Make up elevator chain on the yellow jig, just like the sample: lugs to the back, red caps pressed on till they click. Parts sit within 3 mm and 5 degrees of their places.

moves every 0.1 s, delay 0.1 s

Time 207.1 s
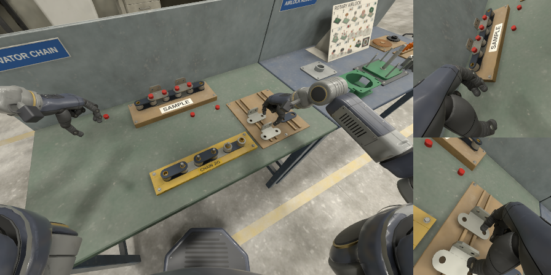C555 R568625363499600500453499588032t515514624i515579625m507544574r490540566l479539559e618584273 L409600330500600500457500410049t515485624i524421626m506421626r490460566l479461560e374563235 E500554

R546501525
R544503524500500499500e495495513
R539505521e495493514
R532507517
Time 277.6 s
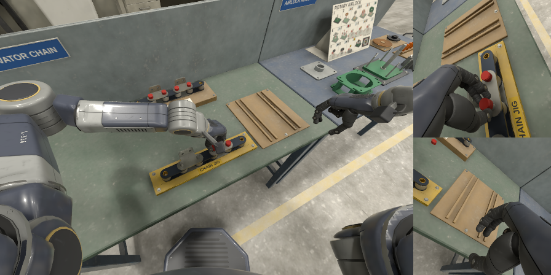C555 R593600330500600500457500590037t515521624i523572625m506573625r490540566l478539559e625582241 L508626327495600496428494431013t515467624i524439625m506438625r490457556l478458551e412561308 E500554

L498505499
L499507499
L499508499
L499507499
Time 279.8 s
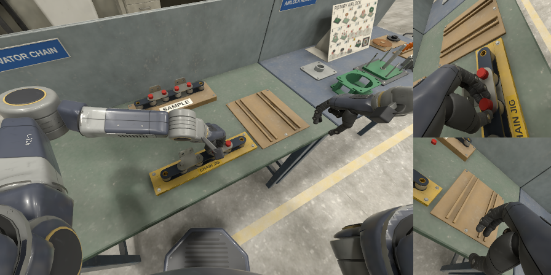C555 R593600330500600500457500590037t515521624i523572625m506573625r490540566l478539559e625582241 L508630327496600498428496431018t515469624i524437625m506437625r490457556l478458551e412564307 E500554

Lt500508500i500491500m500492500r500501502l500501501
Lt500508500i500490500m500490500r500503503l501502505
Li500495500m500494500r500502506l500501504
Lm500498500r500501504l501502504
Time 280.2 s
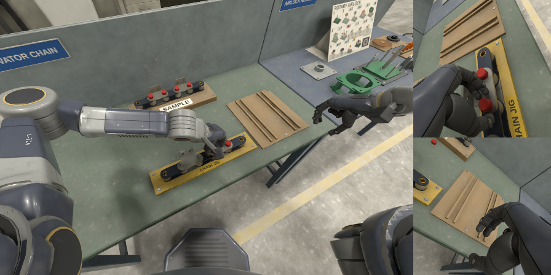C555 R593600330500600500457500590037t515521624i523572625m506573625r490540566l478539559e625582241 L508630327496600498428496431034t514477624i524428625m506427625r490459558l478460553e412564308 E500554

Ll500501504
Lr500500502l501501504
Lr500500502
Li500499500r500500502
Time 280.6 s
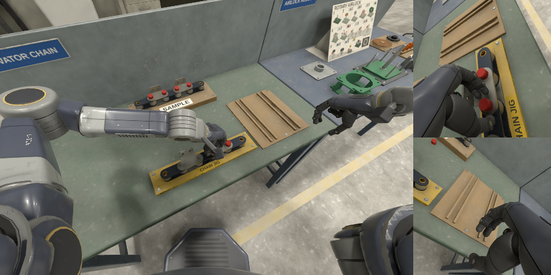C555 R593600330500600500457500590037t515521624i523572625m506573625r490540566l478539559e625582241 L508630327496600498428496431036t514478624i524428625m506427625r490459562l479461558e412564308 E500554

Lr500500502l500500501
L499496499r500500502
L499489499r500500502
L499483500
L498480501
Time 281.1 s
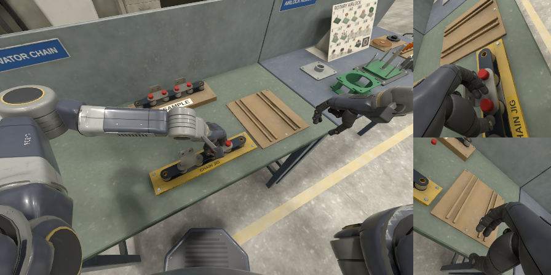C555 R593600330500600500457500590037t515521624i523572625m506573625r490540566l478539559e625582241 L508628327496600498428495431036t514478624i524427625m506427625r490460565l478461559e412563307 E500554

L496481507500501500500
Re500500502 L492485517500503500500e493488496
L487491528500504499500e491493494
Re500501501 L483495538501505499500e489500493
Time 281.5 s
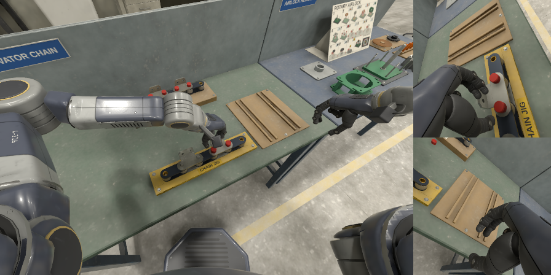C555 R593600331500600500457500590037t515521624i523572625m506573625r490540566l478539559e625582241 L506621331496600498426495433036t514478624i524427625m506427625r490459566l478461559e410558307 E500554

L480498545501506499500e491507495
L479499548500506498500e495510497
L479500548500506498500e499513499
L479500548501506499500e504515502
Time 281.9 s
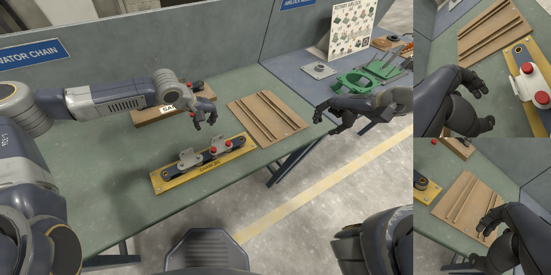C555 R593600330500600500457500590037t515521624i523572625m506573625r490540566l478539559e625583241 L498619350497600499421497439036t514478624i524427625m506427625r490459566l478461559e407560304 E500554

L480500547501507499500e511515506
L480499546501507499500e515515508
L481502542501506499500e518512509
L484508535501505499500
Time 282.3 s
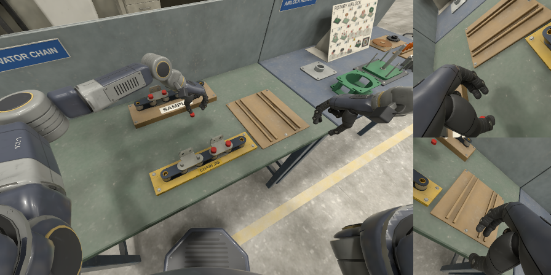C555 R593600330500600500457500590037t515521624i523572625m506573625r490540566l478539559e625583241 L490619372499600499415499447036t514478624i524427625m506427625r490459566l478461559e411566306 E500554

L488514527
L491522517501502500500
L495523510
L497520504501501500500
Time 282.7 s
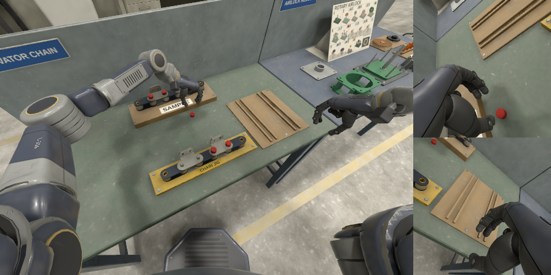C555 R593600330500600500457500590037t515521624i523572625m506573625r490540566l478539559e625583241 L484628385500600499412500452036t514478624i524427625m506427625r490459566l478461559e419574309 E500554

L498513500
L499505499
hold
hold
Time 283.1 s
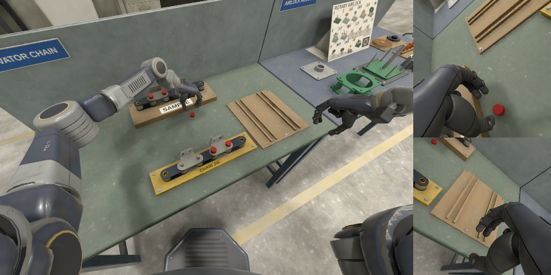C555 R593600330500600500457500590037t515521624i523572625m506573625r490540566l478539559e625583241 L484632386500600500412500452036t514478624i524427625m506427625r490459566l478461559e420576309 E500554

hold
hold
hold
L498499499
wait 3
L500505498
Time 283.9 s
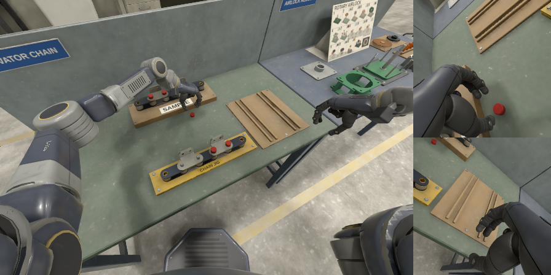C555 R593600330500600500457500590037t515521624i523572625m506573625r490540566l478539559e625583241 L484632386500600500412500452036t514478624i524427625m506427625r490459566l478461559e420576309 E500554

L500512498
L500519498e504507500
L500521498
L500518498
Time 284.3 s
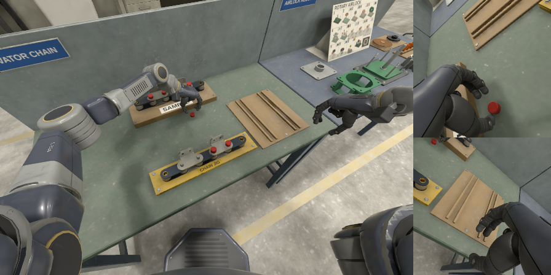C555 R593600330500600500457500590037t515521624i523572625m506573625r490540566l478539559e625582241 L484638386500600500412500452036t514478624i524427625m506427625r490459566l478461559e421577309 E500554

L499512499
L499506499
hold
hold
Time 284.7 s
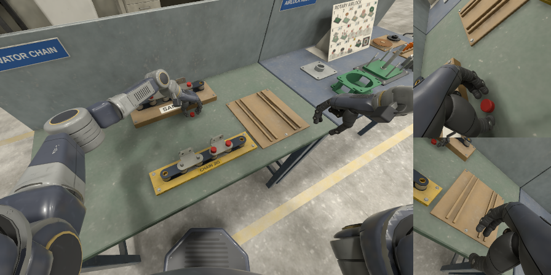C555 R593599330500600500457500590037t515521624i523572625m506573625r490540566l478539559e625582241 L484643385500600500412500452036t514478624i524427625m506427625r490459566l478461559e422580309 E500554

hold
Lt501495500i500505500m500505500
hold
Lm500505500
Lt500496500i500505500m500505500
Lt500496500m500505500
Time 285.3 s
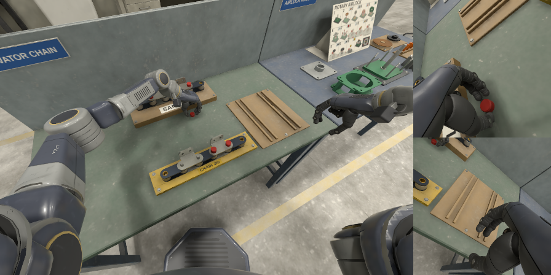C555 R593599330500600500457500590037t515521624i523572625m506573625r490540566l478539559e625582241 L484643385500600500412500452027t515474624i524432625m506432625r490459566l478461559e422580309 E500554

Li500505500m500505500
Lt500496500i500505500m500505500
Lt500496500i500505500m500505500
Lt500501500i499500500m500505500
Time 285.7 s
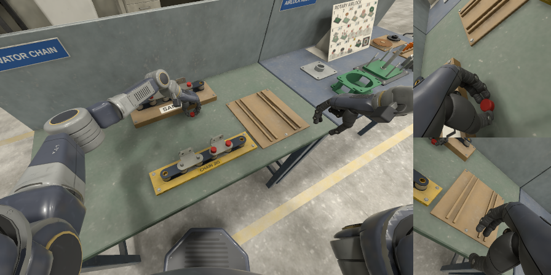C555 R593599330500600500457500590037t515521624i523572625m506573625r490540566l478539559e625582241 L484643385500600500412500452019t515471624i524437625m506438625r490459566l478461559e422580309 E500554

Lt501492497i499504498m500503498
Lt501483494i498507497m499506496r500500497l501500498
Lt502478493i499509497m499507496
Lt501484495i499508498m500506497r500500497l501499497
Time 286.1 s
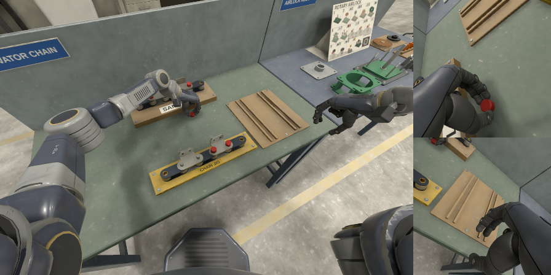C555 R593599330500600500457500590037t515521624i523572625m506573625r490540566l478539559e625582241 L484643385500600500412500452016t515469624i524438625m506440625r490459565l479461559e422580309 E500554

Lt501485496r500500497l501500497
Lm500507497
Li498509497r500500497l500500498
Lt501484495r500500497l500500498
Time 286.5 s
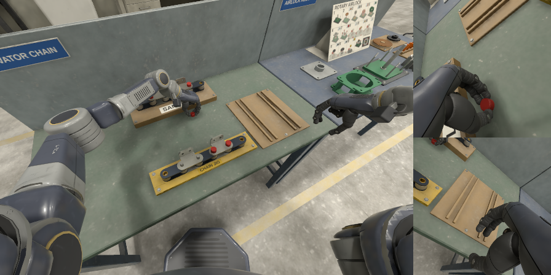C555 R593599330500600500457500590037t515521624i523572625m506573625r490540566l478539559e625582241 L484643385500600500412500452015t515468624i524438625m507440625r490460561l479461555e422580309 E500554

L499496499l500500498
L499490499r500499497l500499498
L499481497
L500472495500501500500
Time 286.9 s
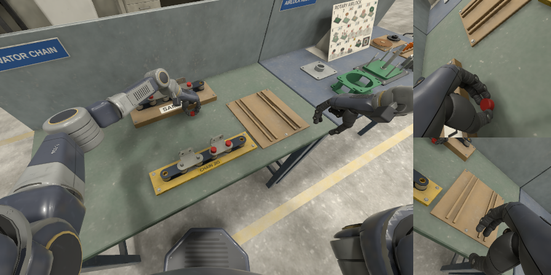C555 R593599330500600500457500590037t515521624i523572625m506573625r490540566l478539559e625582241 L484641385500600500412500452014t515468624i524438625m506440625r490460558l479461553e421580309 E500554

L501466490500502500500t502483494m500508497r499499499l500499499e490481500
L502464483500503501500t502482494i498509497
L502467475501505501500r500499499l500499499
L504473468501507501500t502481493i498510496m499509496r500498499
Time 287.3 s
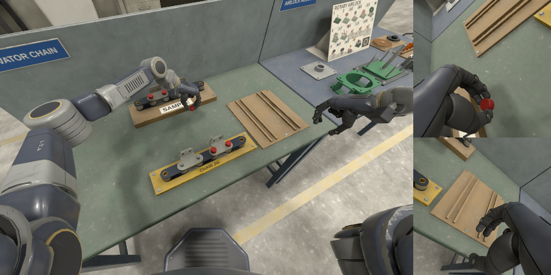C555 R593600330500600500456500590037t515521624i523572625m506573625r490540566l478539559e625583241 L485628381499600500411500455014t515468624i524438625m506440625r490458556l478459552e416573308 E500554

L505479461501509501500t502479493i499511497e481490491
L506485454501511501500e480492489
L506491450501512501500e480497487
L506497448501512501500e483499488
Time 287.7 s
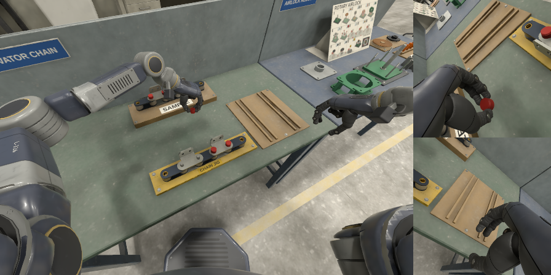C555 R593600330500600500457500590037t515521624i523572625m506573625r490540566l478539559e625583241 L487618362498600503405499469013t515467624i524438625m506440625r490457556l478458551e405568302 E500554

L507500447501512501500e486500489
L507501448501512501500e487502489
L507503449501512501500e490502491
L506506450501512501500e490503491
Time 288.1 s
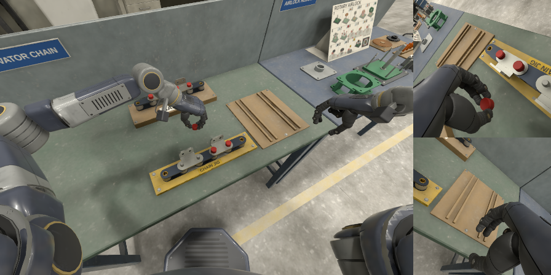C555 R593600330500600500457500590037t515521624i523572625m506573625r490540566l478539559e625583241 L490618343497600506401498485013t515467624i525438625m506440625r490457556l478458551e399568298 E500554

L505509456501510501500e493504493
L504512466501508500500e496505495
L503513477500505500500
L501513488500503500500
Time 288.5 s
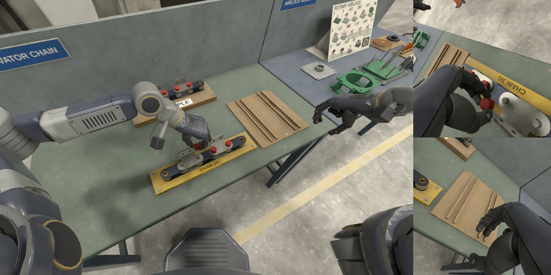C555 R593600331500600500457500590037t515521624i523572625m506573625r490540566l478539559e625583241 L493622323497600509400497501013t515467624i525438625m506440625r490457556l478458551e396570295 E500554

L500510495t501481493i497512496
hold
hold
hold
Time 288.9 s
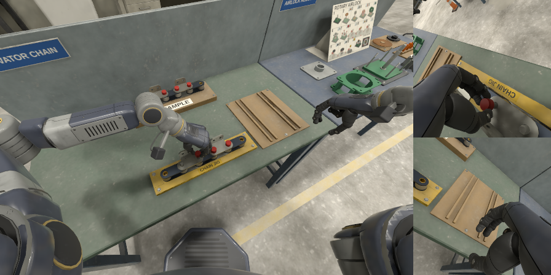C555 R593600331500600500457500590037t515521624i523572625m506573625r490540566l478539559e625583241 L493626321497600509400497502013t515467624i524438625m506440625r490457556l478458551e396571294 E500554

L500501498501500501500
L500504497501500502500
L500506497
L499507498
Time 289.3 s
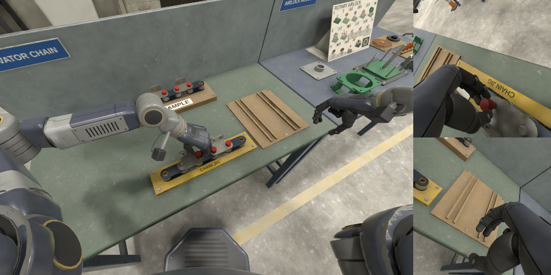C555 R593600331500600500457500590037t515521624i523572625m506573625r490540566l478539559e625583241 L493627321495599510400495502014t515468624i524438625m506440625r490457556l478458551e396571295 E500554

L499507499
L499507500
L500507499
L500507499
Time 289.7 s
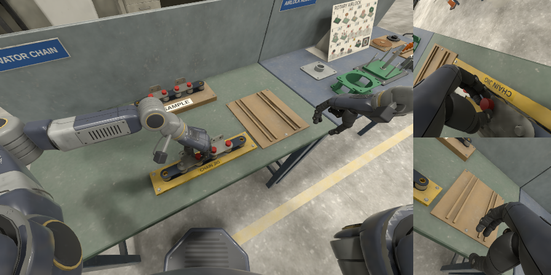C555 R593600331500600500457500590037t515521624i523572625m506573625r490540566l478539559e625583241 L493630321495599510400495502013t515468624i524438625m506440625r490457556l478458551e397573294 E500554

L499509499
L498510499500500501500t502479492i499510496m500507497
L498510500t503478492i499508497m500508497
hold
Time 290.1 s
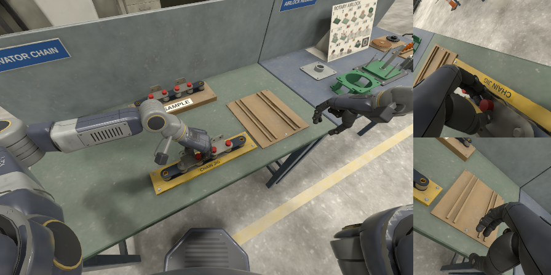C555 R593600331500600500457500590037t515521624i523572625m506573625r490540566l478539559e625583242 L494631321496599510400496502013t514469624i523441624m506442624r490457556l478458551e397574295 E500554

L497506499
L497503499
L498501499
L498499499e499495501
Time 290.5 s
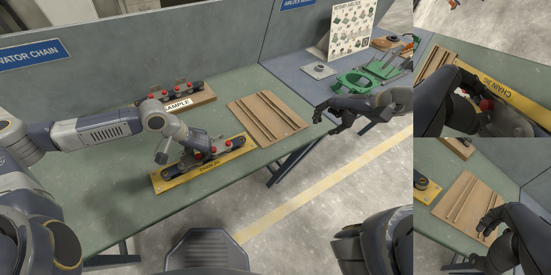C555 R593600331500600500457500590037t515521624i523572625m506573625r490540566l478539559e625583242 L494631321495599510400495502013t515469624i524440624m506442624r490457556l478458551e397574295 E500554

hold
hold
Lt502480493i498510496
hold
Lt502485496i498508498m500507497
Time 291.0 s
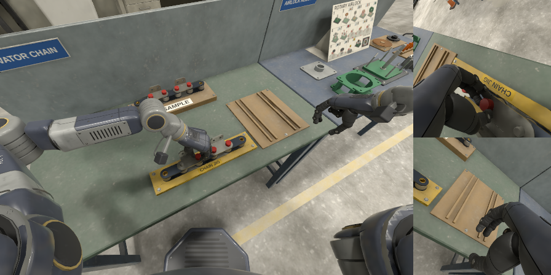C555 R593600331500600500457500590037t515521624i523572625m506573625r490540566l478539559e625582241 L493630321495599510400495502013t515468624i524439625m506441624r490457556l478458551e397572295 E500554

Lt500495499i499503500m500502499
Lt500501500i500499500m500499500
Lt500502500i500498500m500498500
Lt500503500i500497500m500497500
L499500499t500504500i500496500m500496500
Lt500508500i500489500m500488500r500502504l500501501
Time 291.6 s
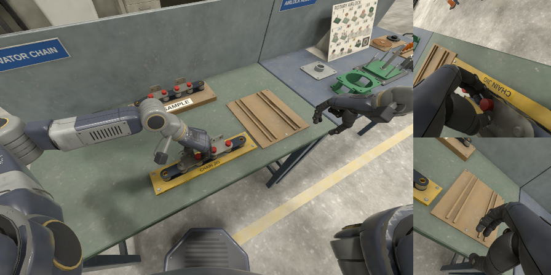C555 R593600331500600500457500590037t515521624i523572625m506573625r490540566l478539559e625583241 L493630321495599510400494502018t515471624i524437625m506438625r490457556l478458551e397572295 E500554

Li500488500r500501503l501502505
Li500492500m501493500r500502507l500501504
Li500499500r500501504l500501503
Lr500500504l500500502
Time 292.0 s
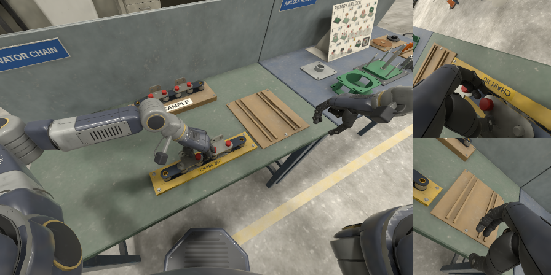C555 R593600331500600500457500590037t515521624i523572625m506573625r490540566l478539559e625583241 L493631321495599510400494502037t515478624i524426625m506427625r490458560l478460555e397572295 E500554

Lr500500502
Lr500500502l501500502
Lr500500502
L499499499r500500502l500500502
L499494499r500501501l500500502
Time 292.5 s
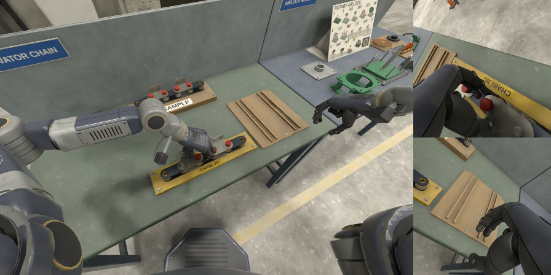C555 R593600331500600500457500590037t515521624i523572625m506573625r490540566l478539559e625583241 L493630321495599510400494502037t515479624i524427625m507427625r490459565l479460558e397572295 E500554

L499487499r500501501
L499478499
L500469499
L500461499e499479503
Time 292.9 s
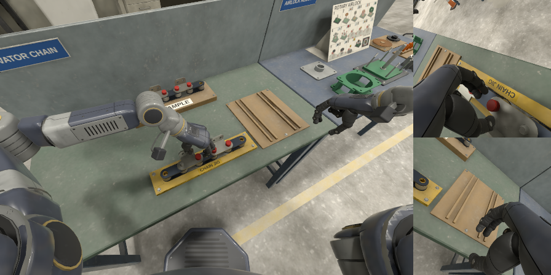C555 R593600330500600500457500590037t515521624i523572625m506573625r490540566l478539559e625583241 L493623321495599510400494502037t515479624i524427625m507427625r490460566l478461559e396570295 E500554

L499456499e500475503
L499459499e502479503
L500466499e502484503
L500475499e501488501
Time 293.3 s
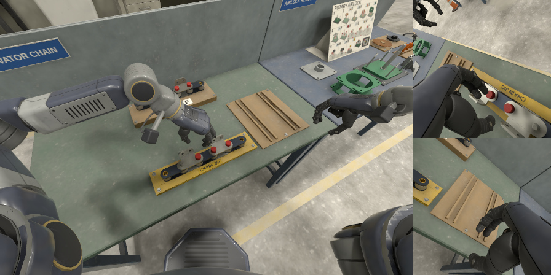C555 R593600331500600500457500590037t515521624i523572625m506573625r490540566l478539559e625583241 L493606321495599510400494502037t515479624i524427625m507427625r490460566l478461559e396561296 E500554

L499484499
L499492499
hold
L499499499
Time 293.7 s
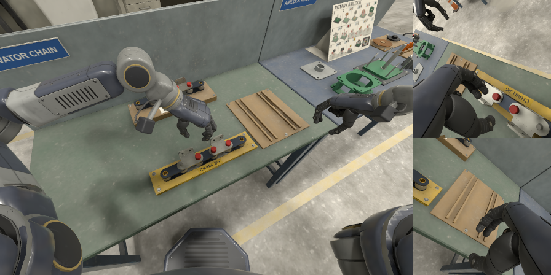C555 R593599331500600500457500590037t515521624i523572625m506573625r490540566l478539559e625582241 L493599321495599510400494502037t515479624i524427625m507427625r490460566l478461559e397557296 E500554

hold
B499500501
B492498509
B479493523
B465488538
B455484550
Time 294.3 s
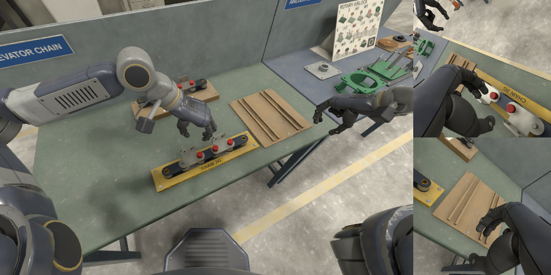C555 R593600330500600499456501590037t515521624i523572625m506573625r490540566l478539559e625582239 L493600320495599509400494502037t515479624i524427625m507427625r490460566l478461559e397556294 E500554

B448481557
B446480559
B450482556
B458485548
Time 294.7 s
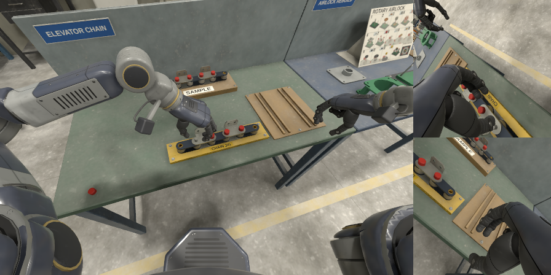C555 R593599330500600500457500590037t515521624i523572625m506573625r490540566l478539559e625582242 L493599320495599510400494502037t515479624i524427625m507427625r490460566l478461559e397556297 E500554

B468488536
B482493521
hold
hold
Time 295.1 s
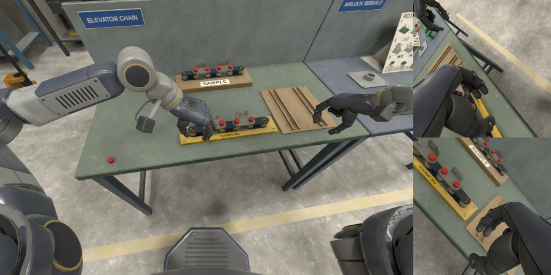C554 R593599331500600500457500590037t515521624i523572625m506573625r490540566l478539559e625582244 L493599321495599510400494502037t515479624i524427625m507427625r490460566l478461559e396557298 E500554

hold
hold
hold
hold
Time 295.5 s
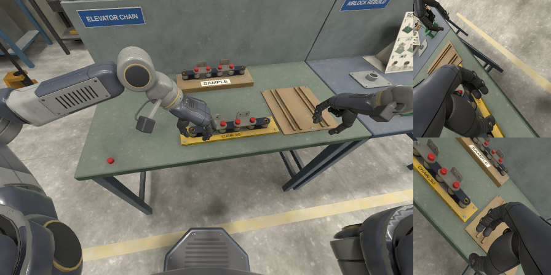C555 R593600330500600500456500590037t515521624i523572625m506573625r490540566l478539559e625582241 L493599321495599510400494502037t515479624i524427625m507427625r490460566l478461559e397556295 E500554

hold
hold
hold
hold
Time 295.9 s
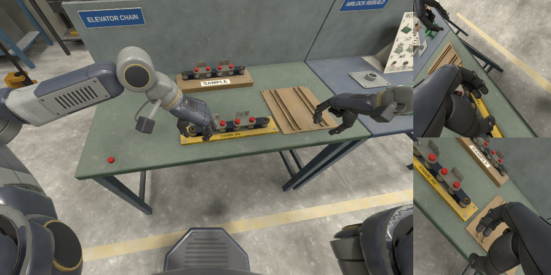C555 R593599331500600500457500590037t515521624i523572625m506573625r490540566l478539559e625582242 L493599321495599510400494502037t515479624i524427625m507427625r490460566l478461559e397556296 E500554

L492500498
L484500499
L473501500499500499500
L463502501498501499500e478511475
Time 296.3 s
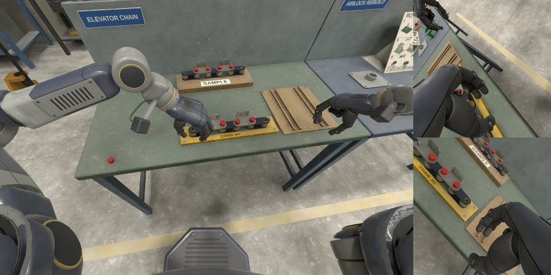C555 R593599330500600500457500590037t515521624i523572625m506573625r490540566l478539559e625582241 L490599321494599510400494502037t515479624i524427625m507427625r490460566l478461559e394558294 E500554

L454503501e475513468
L449503501499501499500e475514463
L447503501498501499500e479514463
L447503502498501499500e484511466
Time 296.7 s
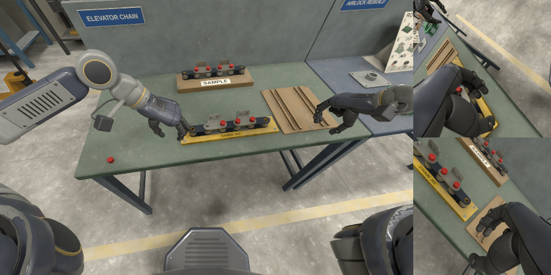C555 R593599330500600500457500590037t515521624i523572625m506573625r490540566l478539559e625582241 L471600321497600508400496504037t515479624i524427625m507427625r490460566l478461559e384563280 E500554

L447504502498501500500e487510469
L447504502498501500500e490508473
L448503502498501500500e493506477
L448503502498501500500e495504481
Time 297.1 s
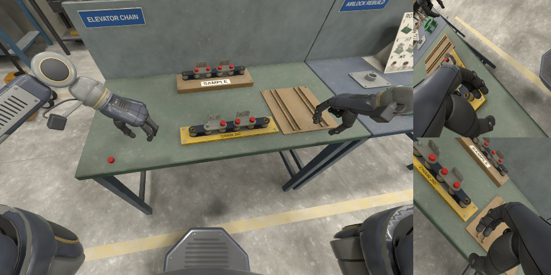C555 R593599331500600500457500590037t515521624i523572625m506573625r490540566l478539559e625582242 L448602323498600506400498505037t515479624i524427625m507427625r490460566l478461559e378568265 E500554

L448506501498501500500e496502483
L449510501498501500500e497503486
L452516501498500500500e499505491
L456523501498500500500e500508494
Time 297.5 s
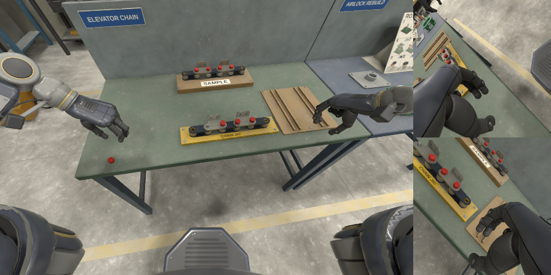C555 R593599331500600500457500590037t515521624i523572625m506573625r490540566l478539559e625582242 L425605323500600503400499507037t515479624i524427625m507427625r490460566l478461559e376571257 E500554

L464531501498501500500e501510496
L473537501e503515500
L483538500e504517500
L491536499e504516499
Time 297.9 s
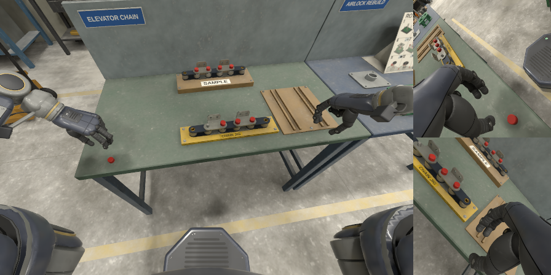C555 R593599331500600500457500590037t515521624i523572625m506573625r490540566l478539559e625582242 L409618324501600500400501507037t515479624i524427625m507427625r490460566l478461559e377576255 E500554

L496528499e503511500
L499518499e502507501
L501508500e501503501
L501502499500500500500
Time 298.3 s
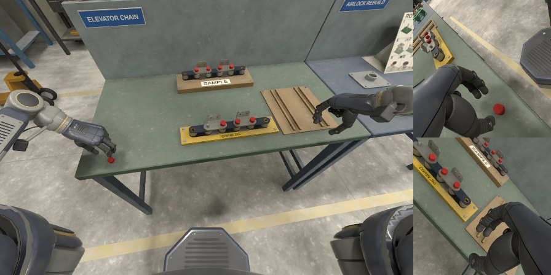C555 R593599331500600500457500590037t515521624i523572625m506573625r490540566l478539559e625582242 L407631324500600500400500507037t515479624i524427625m507427625r490460566l478461559e378581254 E500554

hold
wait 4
L501500500
hold
hold
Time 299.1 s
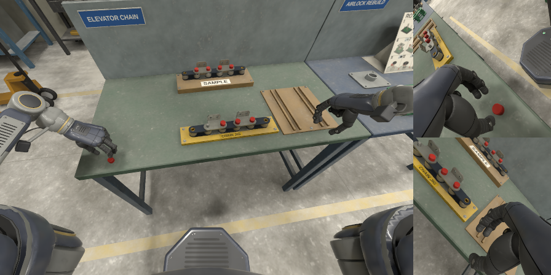C555 R593599331500600500457500590037t515521624i523572625m506573625r490540566l478539559e625582242 L407632324500600500400500507037t515479624i524427625m507427625r490460566l478461559e378581254 E500554

hold
L500505498
L501512498
L501518499
